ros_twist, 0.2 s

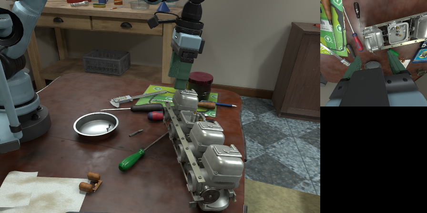R 386 -247 181, -15 5 -99, -39 -92 1, 78. Camera 26 -741 424, 47 74 -48, 85 -52 3

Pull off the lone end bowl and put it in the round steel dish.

twist: {linear: {x: 0.109, y: -0.066, z: -0.018}, angular: {x: 0.08, y: 0.16, z: 0.12}}
gripper: {position: 0.078}
